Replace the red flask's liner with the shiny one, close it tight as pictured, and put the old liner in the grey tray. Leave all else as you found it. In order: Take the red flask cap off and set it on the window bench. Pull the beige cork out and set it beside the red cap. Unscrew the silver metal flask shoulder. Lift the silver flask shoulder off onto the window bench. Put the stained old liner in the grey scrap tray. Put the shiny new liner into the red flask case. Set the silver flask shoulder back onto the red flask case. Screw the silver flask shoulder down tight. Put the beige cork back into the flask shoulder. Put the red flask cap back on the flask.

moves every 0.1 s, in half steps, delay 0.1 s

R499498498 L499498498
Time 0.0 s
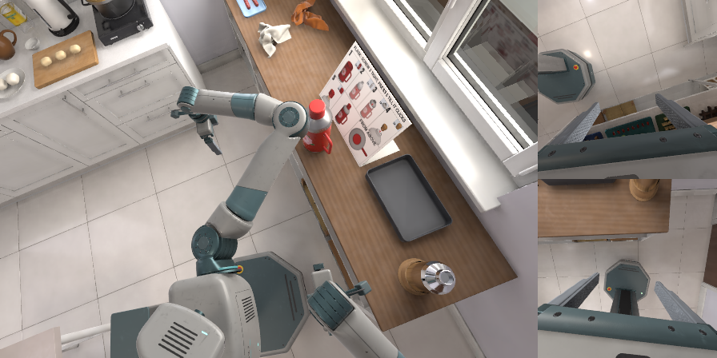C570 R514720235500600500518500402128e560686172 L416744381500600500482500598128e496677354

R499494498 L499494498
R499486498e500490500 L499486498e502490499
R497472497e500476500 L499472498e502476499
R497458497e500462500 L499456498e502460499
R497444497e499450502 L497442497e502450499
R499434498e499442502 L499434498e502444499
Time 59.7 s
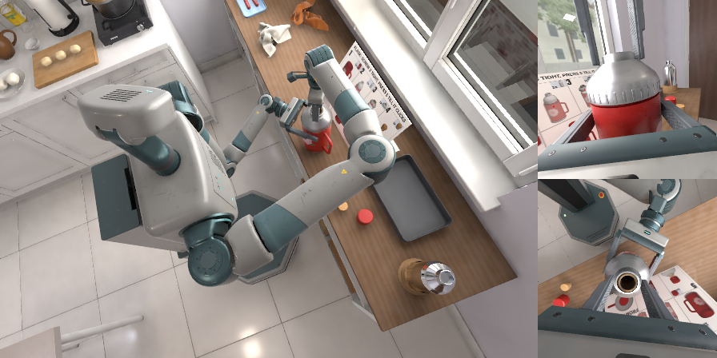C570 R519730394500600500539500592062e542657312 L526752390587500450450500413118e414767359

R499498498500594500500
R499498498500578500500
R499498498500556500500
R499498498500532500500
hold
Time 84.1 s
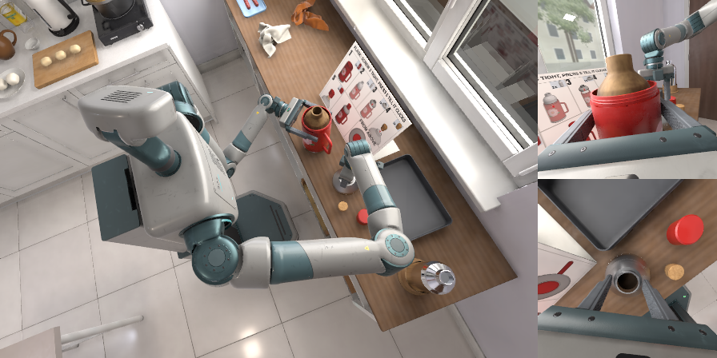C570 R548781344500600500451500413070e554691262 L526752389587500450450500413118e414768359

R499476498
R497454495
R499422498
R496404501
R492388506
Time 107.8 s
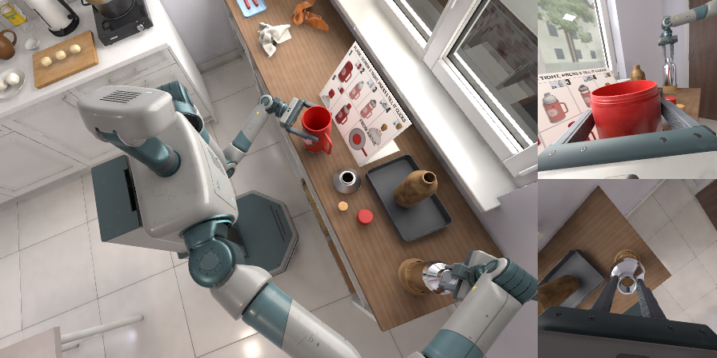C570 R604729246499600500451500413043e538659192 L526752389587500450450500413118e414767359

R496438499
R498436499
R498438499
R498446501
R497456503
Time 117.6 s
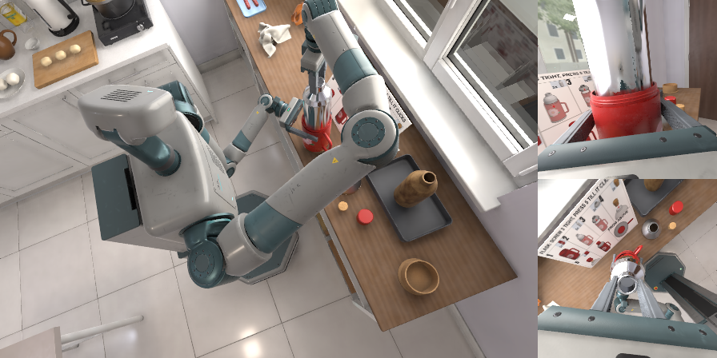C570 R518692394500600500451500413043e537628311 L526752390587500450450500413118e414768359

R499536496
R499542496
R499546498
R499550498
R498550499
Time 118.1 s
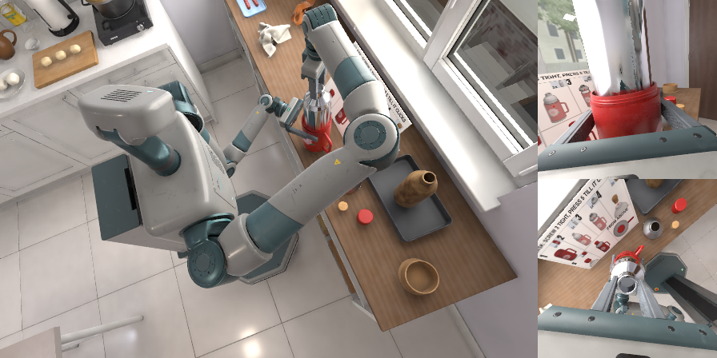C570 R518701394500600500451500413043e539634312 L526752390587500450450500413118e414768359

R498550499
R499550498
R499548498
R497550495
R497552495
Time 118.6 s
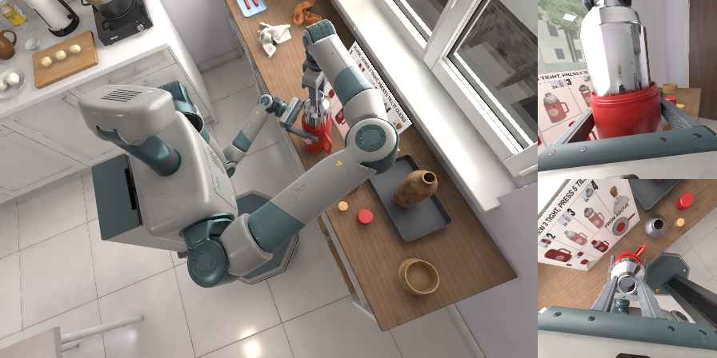C570 R518712395500600500451500413043e540640312 L526752390587500450450500413118e414768359

R497552495
R497548495
R497544495
R499540496
R499534496
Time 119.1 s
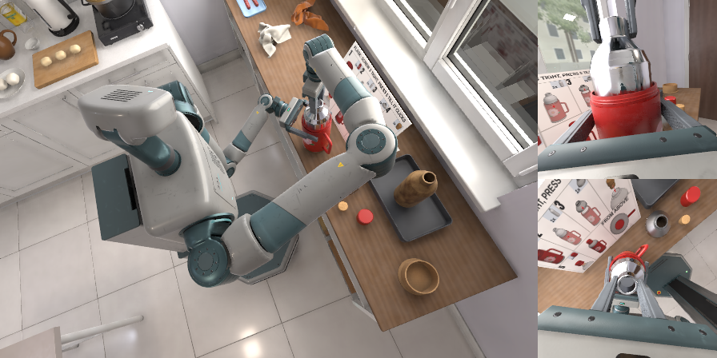C570 R518723394500600500451500413043e541647313 L526752390587500450450500413118e414768359

R499526496
R499518498
R499510498
hold
R499498498
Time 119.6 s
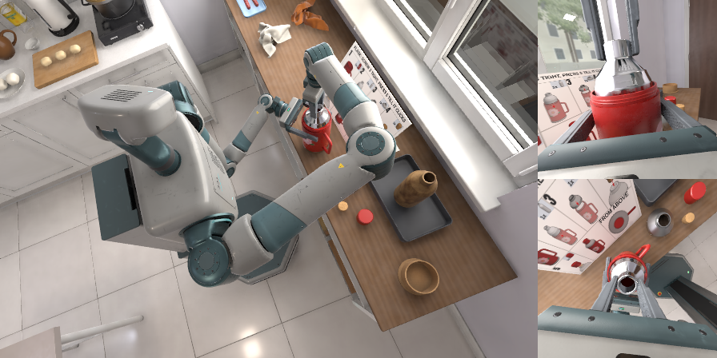C570 R518728394500600500451500413043e541649313 L526752390587500450450500413118e414768359

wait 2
R499498498
R499500498
R498502499
R498504499
R497504497
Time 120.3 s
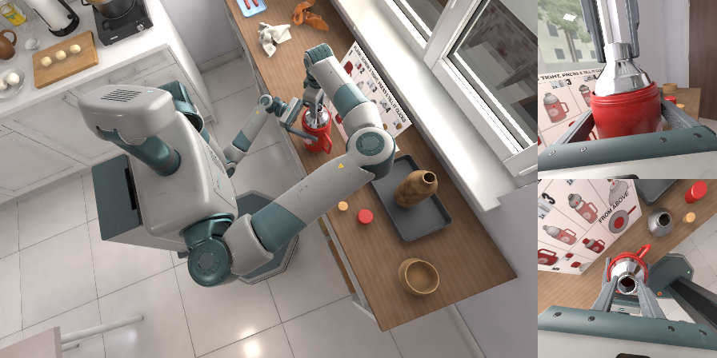C570 R518729394500600500451500413043e541650313 L526752390587500450450500413118e414768359

R499506498
R499504498
R499502498
R497500497
R497500495
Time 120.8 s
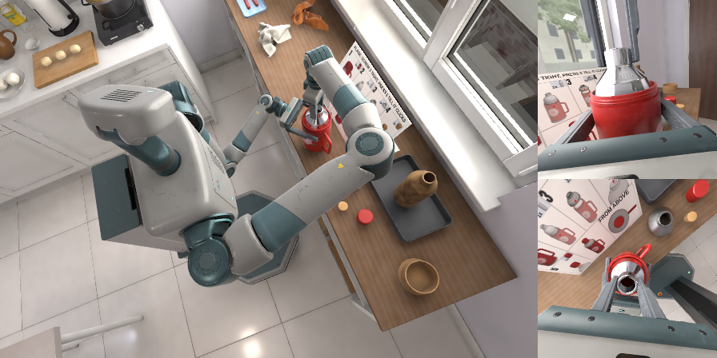C570 R518731395500600500451500413043e541651313 L526752390587500450450500413118e414768359

R499502496
hold
R501502496
R499500498
R499500498
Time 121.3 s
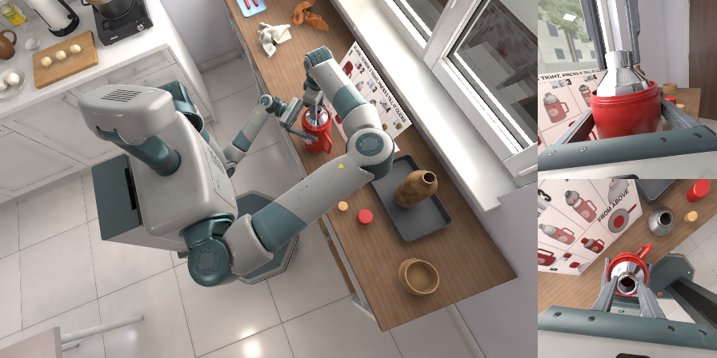C570 R518732394500600500451500413043e541652313 L526752390587500450450500413118e414768359

R499500498
hold
R501500496
R501500496
R499500498
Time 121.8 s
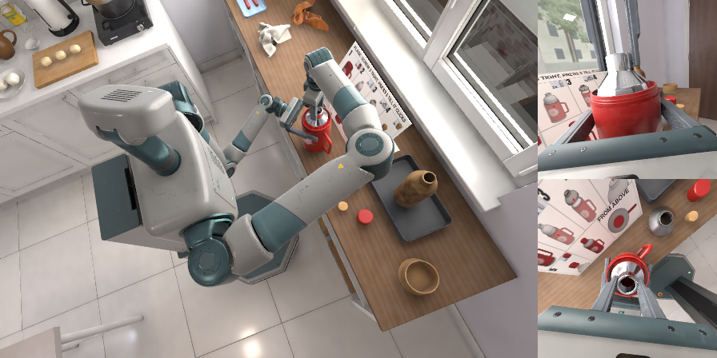C570 R518733394500600500451500413043e541652313 L526752390587500450450500413118e414768359

R497500497
R496500499501500498500
R497502497
R499496498500500500500
hold
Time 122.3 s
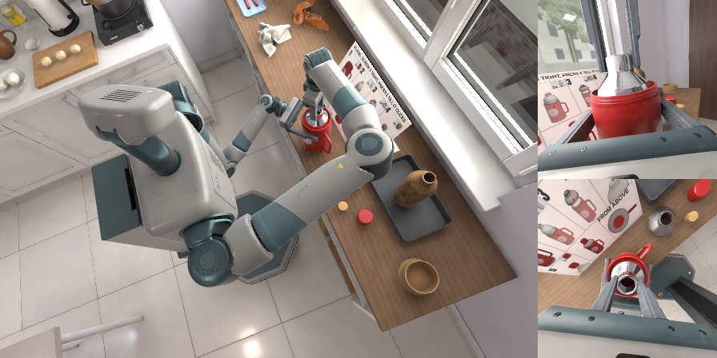C570 R518733394500600500451500413043e541652314 L526752390587500450450500413118e414768359

hold
hold
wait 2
R499498498500500500526
hold
hold
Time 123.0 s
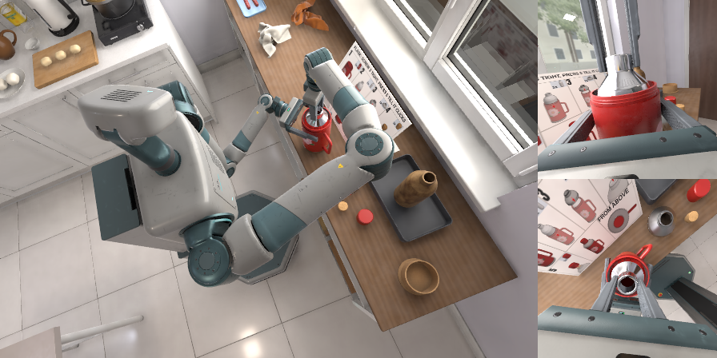C570 R518733395500600500451500413061e541652314 L526752390587500450450500413118e414768359

hold
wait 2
R497474497502498499500
R497452495502494499500
R500436492502484499500
R506436487500474500500
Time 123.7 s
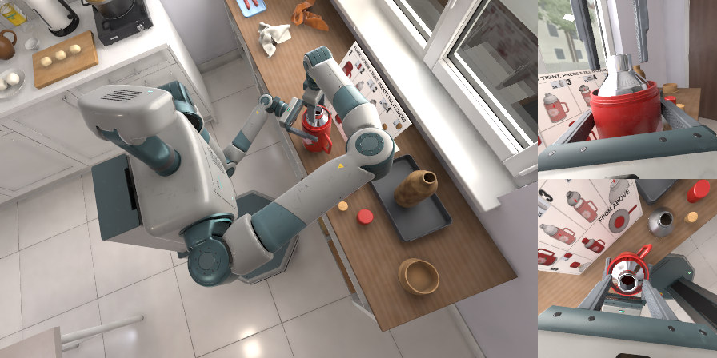C570 R518729394501600501453501412069e541649313 L526752390587500450450500413118e414768359

R512448479500464500500
R520460468500458500500
R526476455500454500500
R529488444498452499500
R535498429498452499500
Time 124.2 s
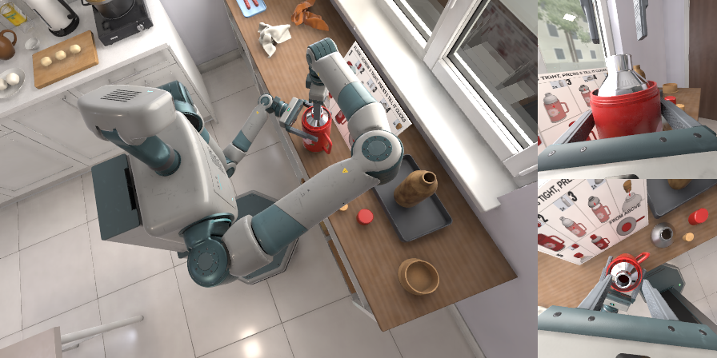C570 R522720389501600501478501402069e545645305 L526752390587500450450500413118e414768359

R539506416498452499500
R550512406500454500500
R556516402500454500500
R555520404500454500500
R547526410498454499500
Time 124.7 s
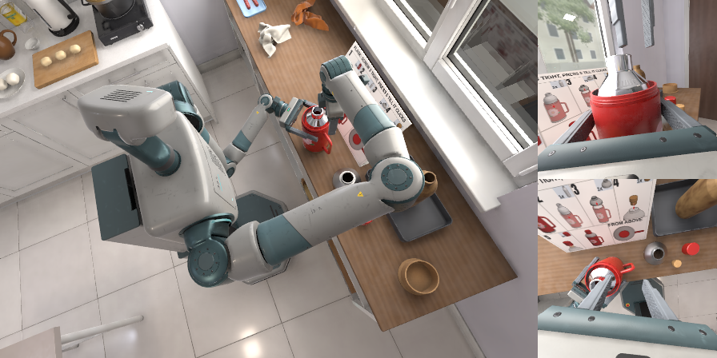C570 R531722372501600501512501401069e553648287 L526752390587500450450500413118e414768359

R538530419498454499500
R533534430498454499500
R533542437498452499500
R534554439498452499500e512530443
R533564443500454500500
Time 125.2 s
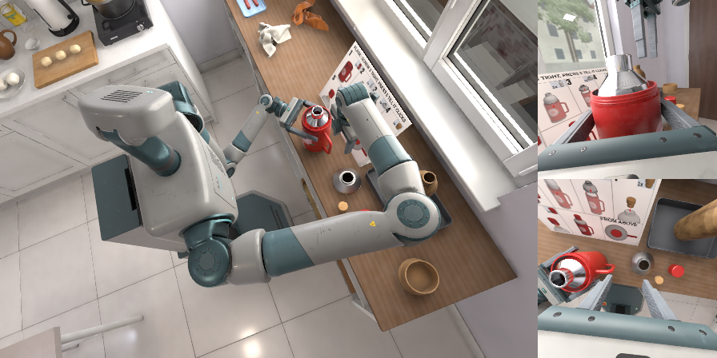C570 R540729356500600501545501410069e557653272 L526752390587500450450500413118e414767359

R534570449500454500500
R527578456500454500500
R523580463500454500500
R519584470499454498500
R516584475501454498500
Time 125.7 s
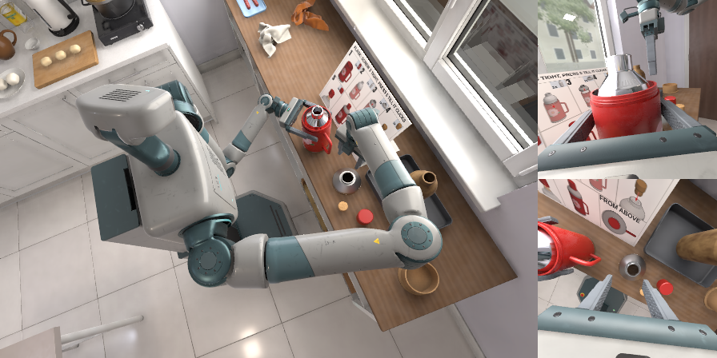C570 R546745347500600501572501430069e558663263 L526752390587500450450500413118e414767359

R511592482501452498500
R508598488500454500500
R503600490500456500500
R500596494501460498500
R497578495501468498500
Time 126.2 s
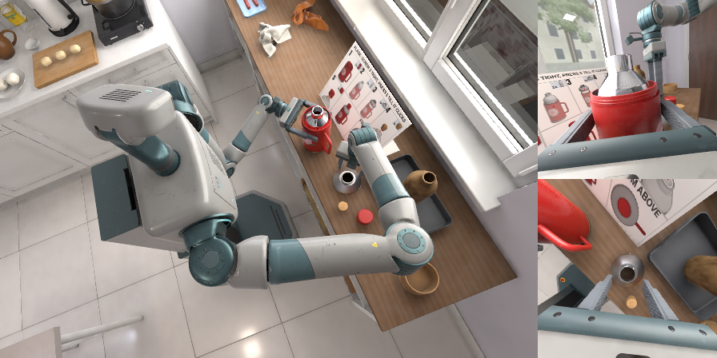C570 R548765344500600500590501457069e557674263 L526752390587500450450500413118e414767359

R499558498501476498500
R499532498
hold
hold
R498500499
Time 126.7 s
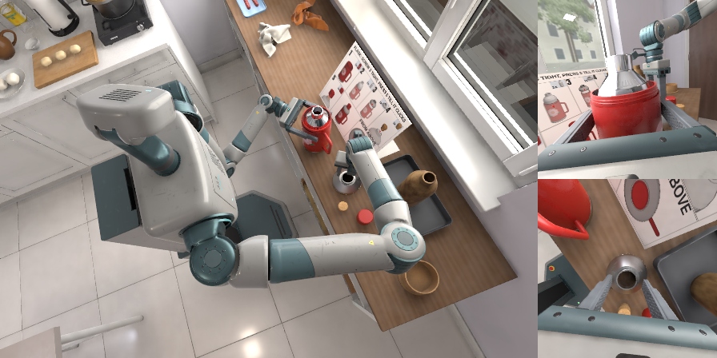C570 R548775343500600501595500470069e556679263 L526752390587500450450500413118e414767359

hold
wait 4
R499498502
hold
hold
hold
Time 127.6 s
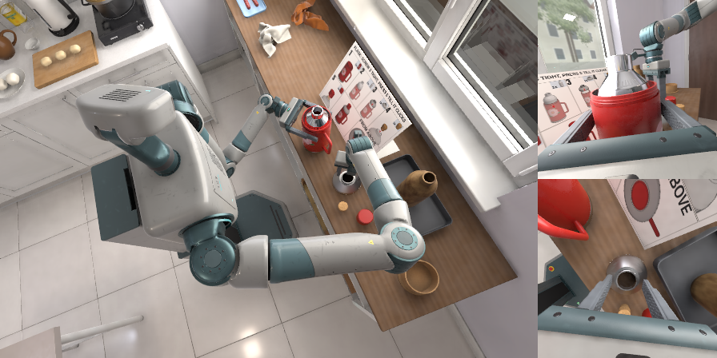C570 R548775344500600501595500470069e556679264 L526752390587500450450500413118e414767359

R498504499500500500492
R498510499
R496516499
R496520499
R496520499
R498520499500498500500
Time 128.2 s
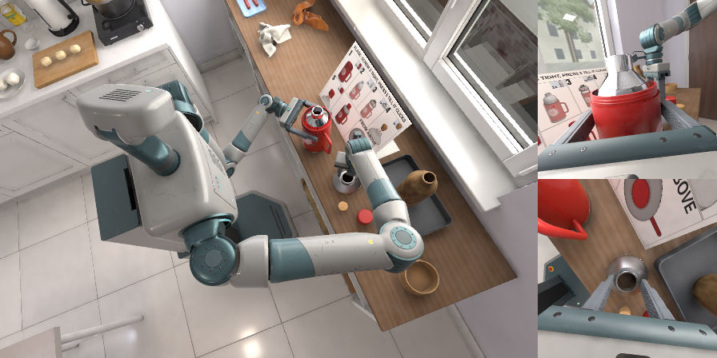C570 R548778344500600500595500470061e556681264 L526752390587500450450500413118e414767359

R498514499
R498510501
hold
R498502499
hold
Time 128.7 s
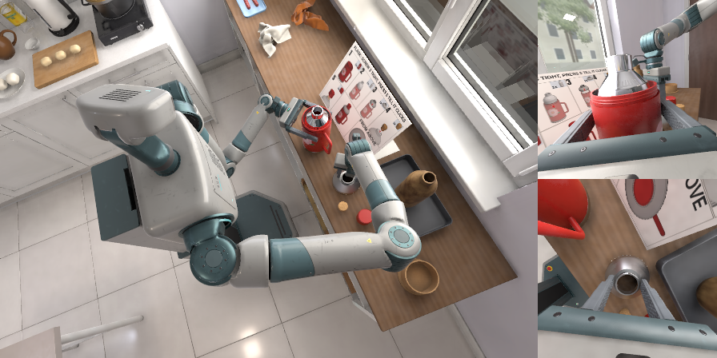C570 R548781344500600500596500470061e556682265 L526752390587500450450500413118e414767359

hold
hold
R497496497500500500496
R497496495
R497496495
hold
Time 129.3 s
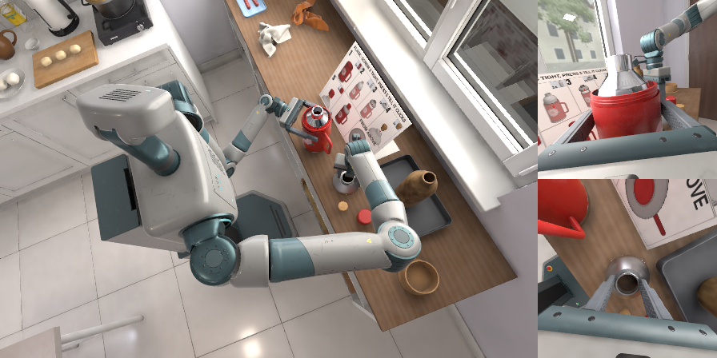C570 R548781344500600500596500470057e556682264 L526752390587500450450500413118e414767359

hold
hold
R499498498500500500460
R499498498500500500460
R498498499500500500460
R498498499500500500490
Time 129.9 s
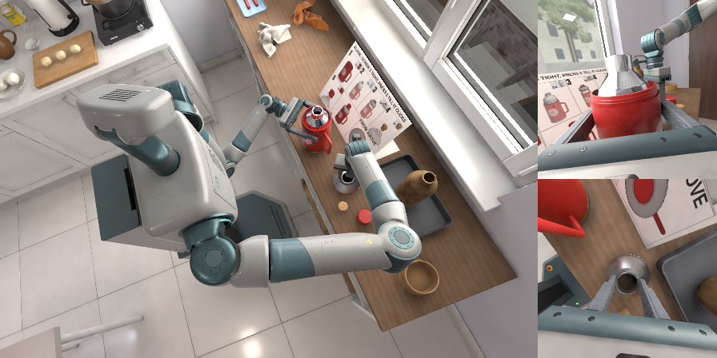C570 R548780343500600500596500470052e556682264 L526752390587500450450500413118e414767359

R498498499500500500490
R498498499500500500490
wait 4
R499482498
R499464498
R499440498
R496424499498498499500
R498412499498496499500e509442496
